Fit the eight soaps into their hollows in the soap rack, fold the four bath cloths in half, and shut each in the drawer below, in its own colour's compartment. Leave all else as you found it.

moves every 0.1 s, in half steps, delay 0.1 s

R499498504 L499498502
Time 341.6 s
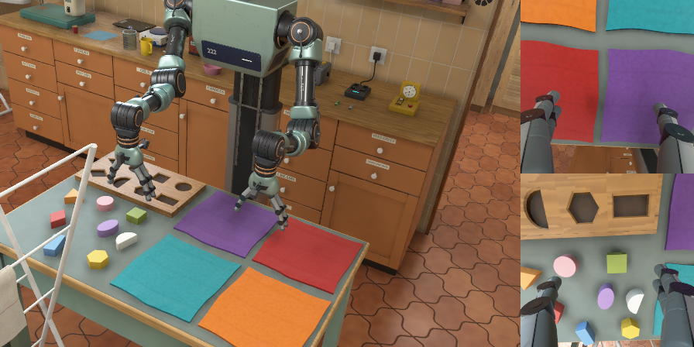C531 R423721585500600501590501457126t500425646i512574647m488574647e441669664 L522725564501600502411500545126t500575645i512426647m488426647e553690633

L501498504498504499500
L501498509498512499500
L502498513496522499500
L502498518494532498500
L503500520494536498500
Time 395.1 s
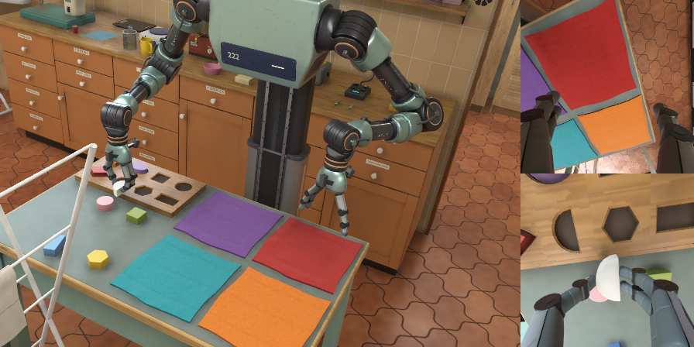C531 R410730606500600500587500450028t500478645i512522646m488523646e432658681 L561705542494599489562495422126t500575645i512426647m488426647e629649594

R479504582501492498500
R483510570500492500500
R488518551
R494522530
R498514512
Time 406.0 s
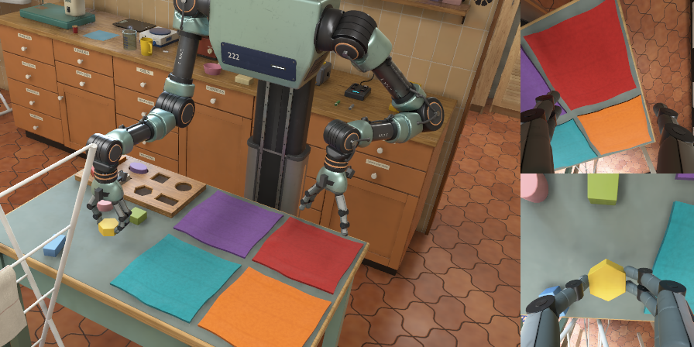C531 R416729553500600500595500469045t500469645i512531647m488531646e452673625 L561705542494599489562495422126t500575645i512426647m488426647e629649594

R516500593501484498500
R514502590500484500500
R515502595500484500500
R515502595500484500500
R516502593500484500500
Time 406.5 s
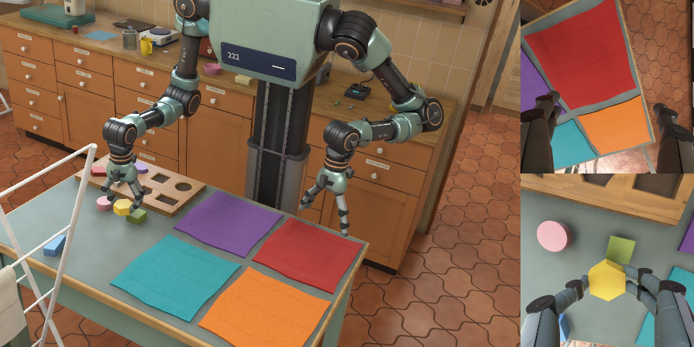C531 R420729578500600501599500484045t500469645i512531647m488531646e454674651 L561705541494599489562495422126t500575645i512426647m488426647e628649594

R517500593501484498500
R516500593501484498500
R514500592500484500500
R514506586500484500500
R513512575500484500500
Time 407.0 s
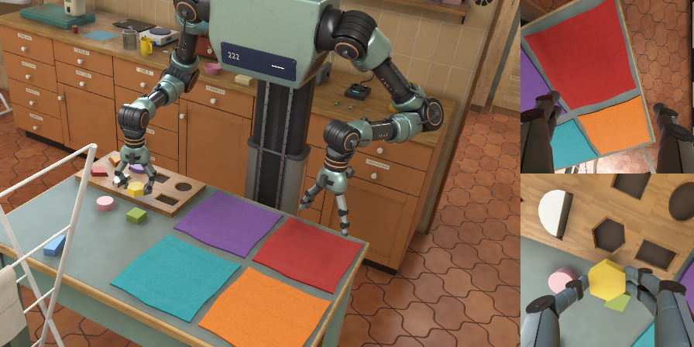C531 R424729603500600501600500499045t500469645i512531647m488531646e449664679 L561705542494599489562495422126t500575645i512426647m488426647e628649594

R509518552500490500500
R506522530
R503514514
hold
hold
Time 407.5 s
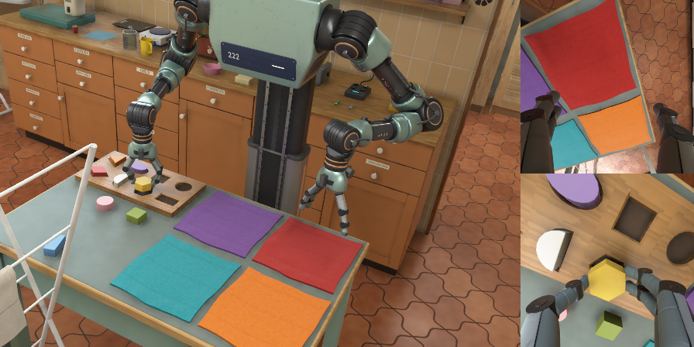C531 R427734616499600501600501507045t500469645i512531647m488531646e447656691 L561705542494599489562495422126t500575645i512426647m488426647e628649594

hold
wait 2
R500500500
R501500498
hold
hold
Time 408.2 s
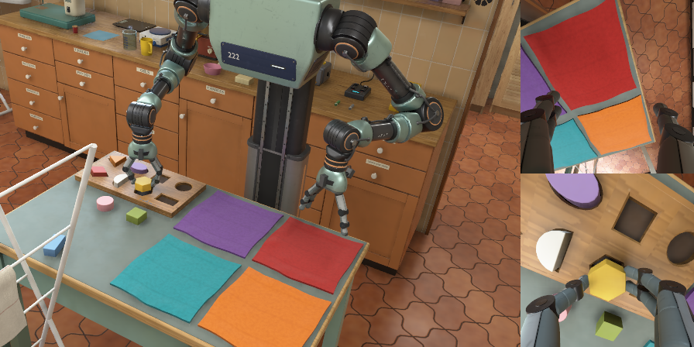C531 R427734616499600501600500507045t500469645i512531647m488531646e447656691 L561705542494599489562495422126t500575645i512426647m488426647e628649594

hold
R499504502
R497508501501498498500
R498508499
R499508497
R501512498
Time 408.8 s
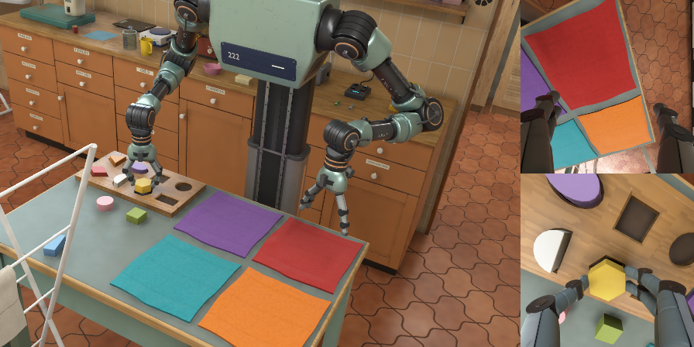C531 R426736616500600501600500508045t500469645i512531647m488531646e447657690 L561705542494599489562495422126t500575645i512426647m488426647e628649594

R502512501
R501510503
R499508502
hold
hold
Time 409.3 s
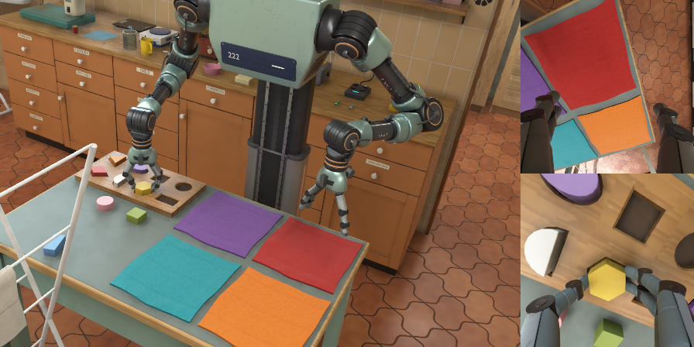C531 R427739616500600501600500508045t500469645i512531647m488531646e449658689 L561705542494599489562495422126t500575645i512426647m488426647e628649594

hold
Rt500507499i500494499m500495499
Rt500501500i500499500m500499500
Rt500499500i500502500m500502500
Rt500497500i500503500m500503500
Rt500496500i500504500m500504500
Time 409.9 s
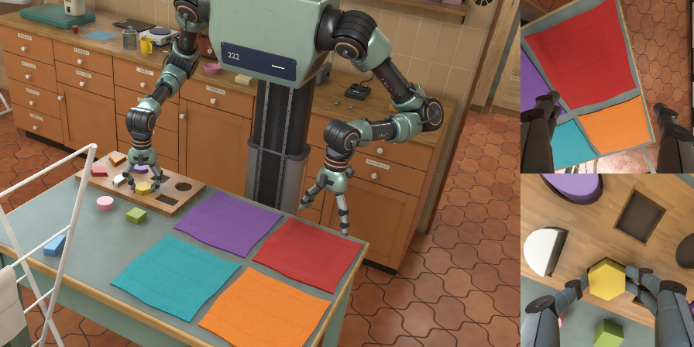C531 R427739616500600501600500508048t500467646i512532647m488532647e449658689 L561705542494599489562495422126t500575645i512426647m488426647e628649594

Rt500493500i500506500m500506500
hold
hold
R500500500t500499500
hold
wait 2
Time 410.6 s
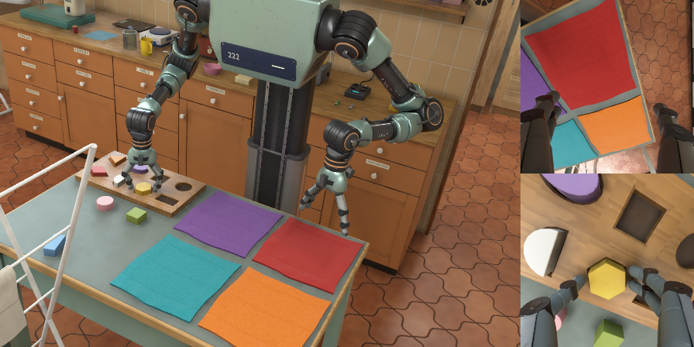C531 R426739616500600501600500508061t500460646i512538647m488538647e449658689 L561705542494599489562495422126t500575645i512426647m488426647e628649594

R500486500t500505500i500495500m500495500
R499474497
R496464488500502500500t500505500i500495500m500495500
R486456474m500498500
R470462453500504500500t500508498i500494499m500494499
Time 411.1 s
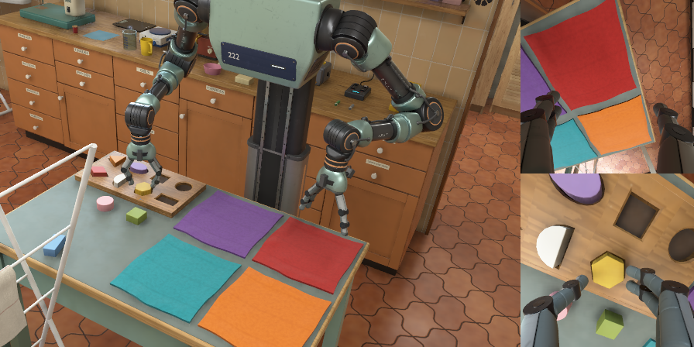C531 R426734615500600501600500507053t500464646i512534647m488534647e447657689 L561705542494599489562495422126t500575645i512426647m488426647e628649594

R457476438500508500500t500503500i500497500m500498500
R453488430500508500500t500500501i500499500m500499500
R452494426500506500500t500497500i500502500
R452498426500504500500t500498500
R455498429500504500500m500501500
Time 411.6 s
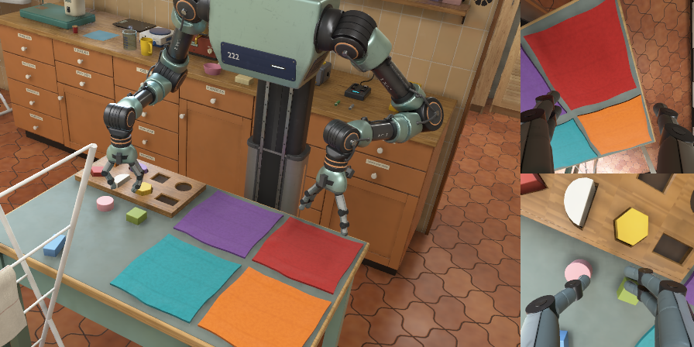C531 R414728596500600501600500501048t500467646i512532647m488532646e440665674 L561705541494599489562495422126t500575645i512426647m488426647e628649594

R454498426499506502500
R452498427499506502500
R452498426499506502500
R453498424
R454498428500504500500
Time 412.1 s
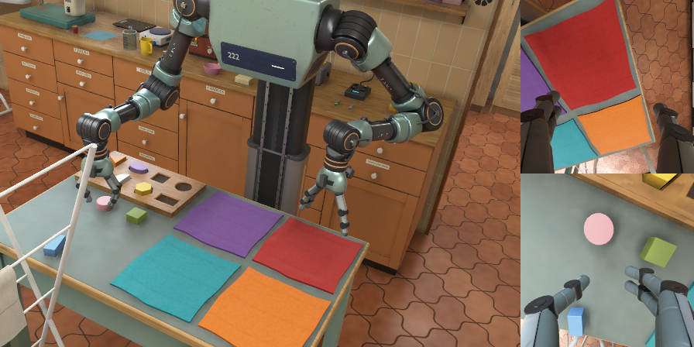C531 R401728575500600501600500496049t500466645i512533646m488532646e436670650 L561705541494599489562495422126t500575645i512426647m488426647e628649594

R455498431500506500500
R455498431499506502500
R454500426499506502500
R454502428499506502500
R457506431499504502500
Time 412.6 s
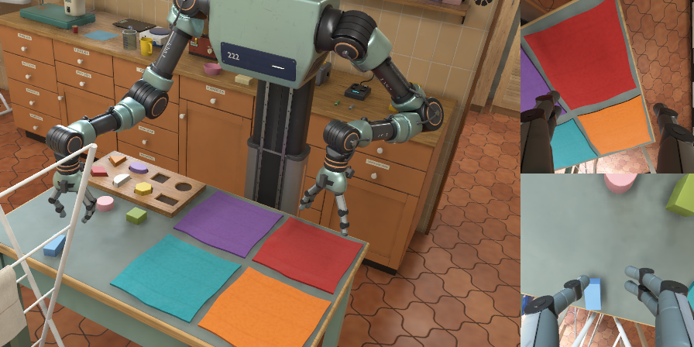C531 R388729555501600502600500491049t500466645i512533646m488532646e431667625 L561705541494599489562495422126t500575645i512426647m488426647e628649594

R460510439497504501500
R469514455497504501500
R479518471
R489516483
R496510492
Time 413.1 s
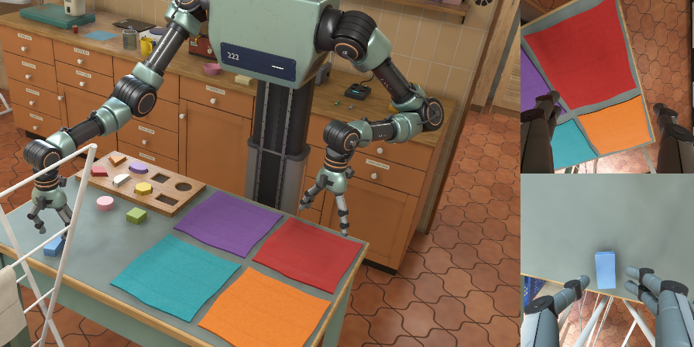C531 R379733542500600501599500488049t500466645i512533646m488532646e425657606 L561705541494599489562495422126t500575645i512426647m488426647e629649594

hold
hold
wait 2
R501498503
hold
hold
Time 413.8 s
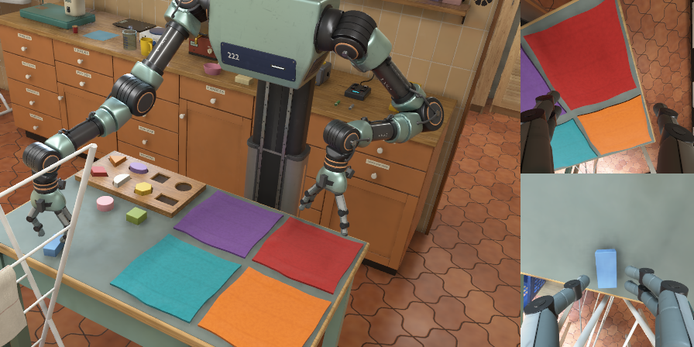C531 R379734541500600501599500488049t500466645i512533646m488532646e425655604 L561705541494599489562495422126t500575645i512426647m488426647e629649594

R500504506502502501500
R498514506
R499524504
R499530504
R501524503
R501516503
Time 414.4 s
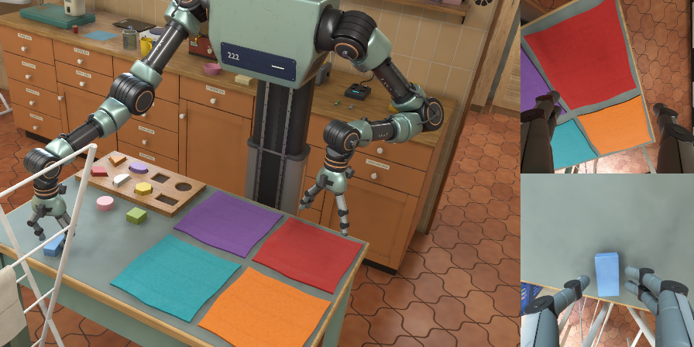C531 R379738542500600502599500487049t500466645i512533646m488532646e424653601 L561705541494599489562495422126t500575645i512426647m488426647e629649594

R499506502500500500500
hold
R501498503
hold
Rt500504500i500496500m500496500
Rt500505500i500495500m500495500
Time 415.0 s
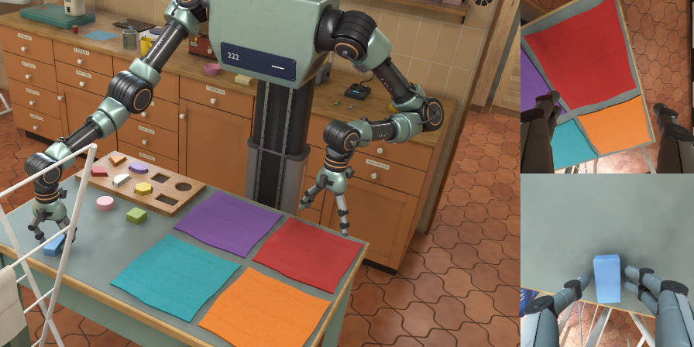C531 R379742542500600502599500487049t500466645i512533646m488532646e424651599 L561705541494599489562495422126t500575645i512426647m488426647e629649594

Rt500505500
Rt500505500i500495500m500495500
Rt500505500i500495500m500495500
Rt500505500i500495500
Rt500505500i500495500m500495500
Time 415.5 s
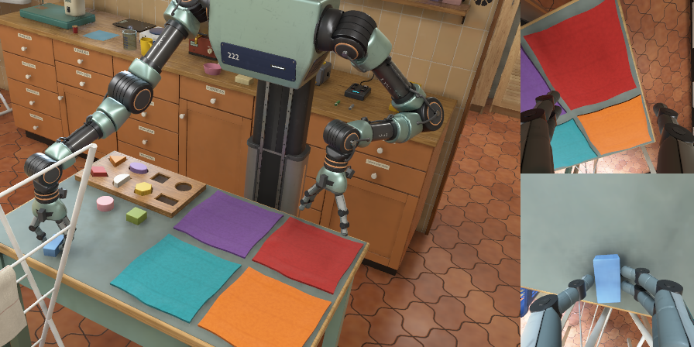C531 R379742542500600502599500487035t500473645i512526646m488526646e424651599 L561705541494599489562495422126t500575645i512426647m488426647e629649594

Rt500505500i500495500m500495500
Rt500503499i500498499m500498499
Rt500508497i500495498m500495498
Rt500513495i500491497m500491497
hold
Ri500490497m500490497
hold
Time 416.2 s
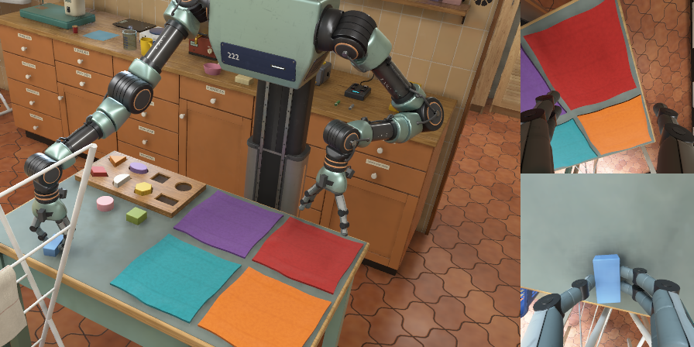C531 R379742542500600502599500487029t500477645i512524646m488524646e424651599 L561705541494599489562495422126t500575645i512426647m488426647e629649594

hold
R502482501
R504464501500502500500
R510452512500510500500
R522450523500522500500
R530464528500530500500
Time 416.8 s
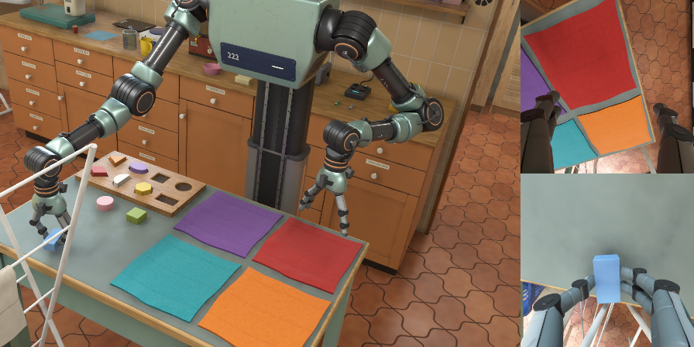C531 R379737542500600502599501486029t500477645i512523646m488523646e425656604 L561705541494599489562495422126t500575645i512426647m488426647e629649594

R533480527501534498500
R531490526501536498500
R530490528500536500500
R538494537500538500500
R546496544500536500500
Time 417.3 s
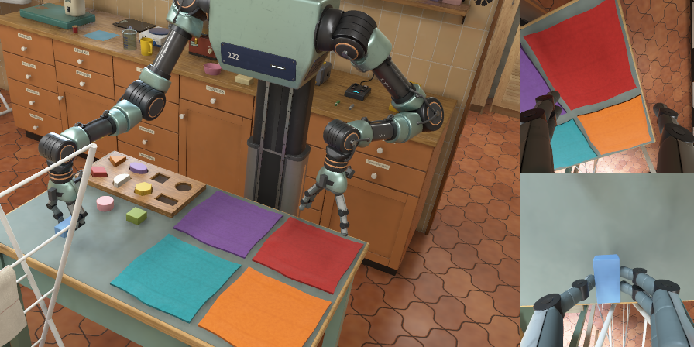C531 R387730549500600502590501457029t500477645i512523646m488523646e431665616 L561705541494599489562495422126t500575645i512426647m488426647e629649594

R553496549500536500500
R554496551500536500500
R552498551501536498500
R551500548501536498500
R550500545500536500500
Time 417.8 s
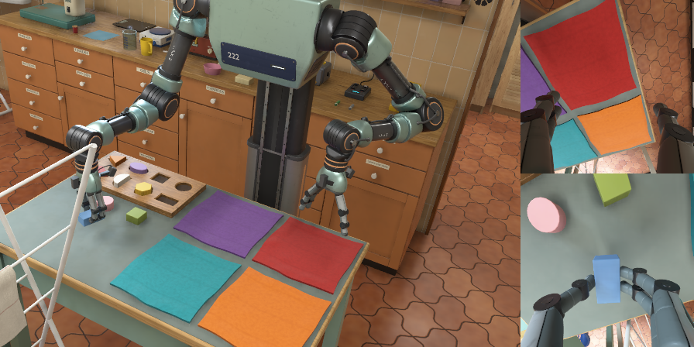C531 R401729562501600502568501426029t500477645i512523646m488523646e439671632 L561705542494599489562495422126t500575645i512426647m488426647e629649594

R549500547500538500500
R549498547500536500500
R551498548500536500500
R553498549500536500500
R551500548501536498500
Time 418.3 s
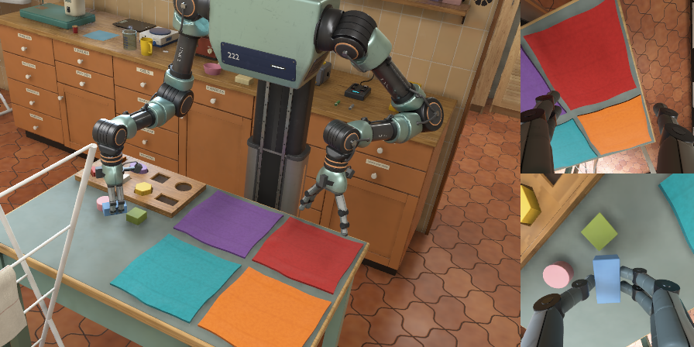C531 R415729575501600501538501408029t500477645i512523646m488523646e449674647 L561705541494599489562495422126t500575645i512426647m488426647e628649594

R550500550501536498500
R548500549500536500500
R550502550500538500500
R549502547500538500500
R550500545500536500500
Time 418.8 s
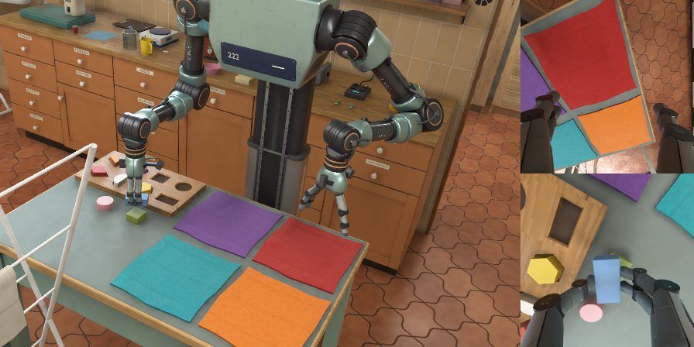C531 R428729588501600501504501400029t500477645i512523646m488523646e461673660 L561705541494599489562495422126t500575645i512426647m488426647e628649594

R550498545500536500500
R548500543500534500500
R545506540500536500500
R538510535500534500500
R530512528500528500500
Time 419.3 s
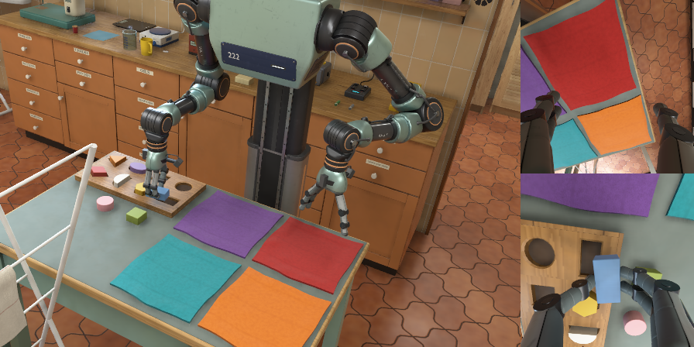C531 R442730600501600500470500405029t500477645i512523646m488523646e478668671 L561705542494599489562495422126t500575645i512426647m488426647e628649594

R520516520500518500500
R514520515501508498500
R506514508
R501504504500500500500
hold
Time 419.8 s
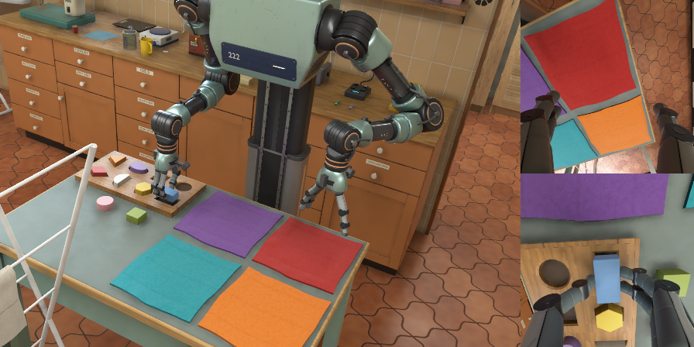C531 R448734605502600500456501410029t500477645i512523646m488523646e484665674 L561705542494599489562495422126t500575645i512426647m488426647e628649594

hold
hold
hold
R498500499
hold
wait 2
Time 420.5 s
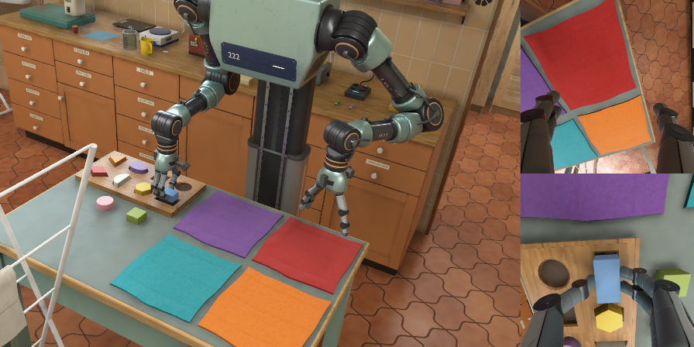C531 R447735605501600500456501410029t500477645i512523646m488523646e484665674 L561705542494599489562495422126t500575645i512426647m488426647e628649594

R499500502
R499504502497500501500
R501508503
R501508503
R499510502
R499510502
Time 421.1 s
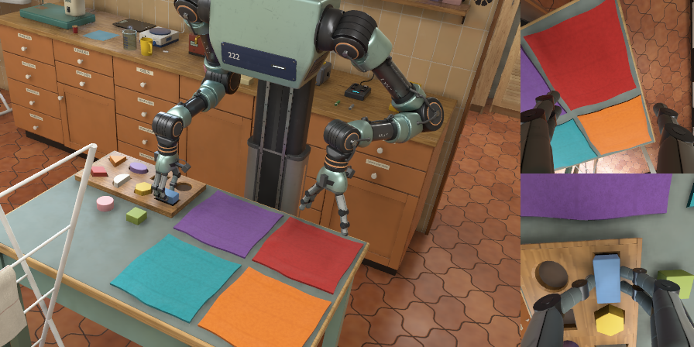C531 R448736606501600499456499410029t500477645i512523646m488523646e484665675 L561705542494599489562495422126t500575645i512426647m488426647e628649594

R499510502
R500506500
R498502499
hold
R499500502
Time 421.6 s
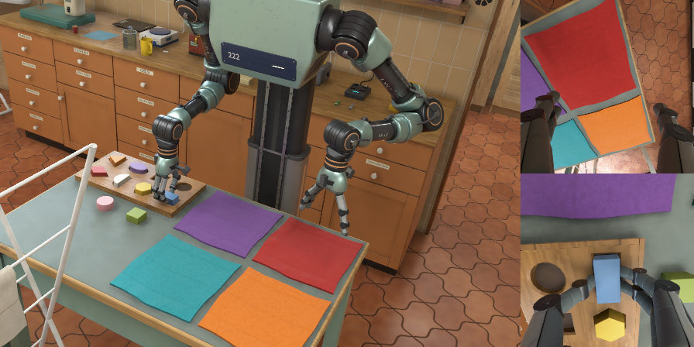C531 R448738606501600499456499410029t500477645i512523646m488523646e484665675 L561705542494599489562495422126t500575645i512426647m488426647e628649594

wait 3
Rt500506499i500495499m500495499
Rt500501500i500499500m500499500
Rt500499500i500502500m500502500
Rt500498500i500503500m500503500
Rt500497500i500504500m500504500
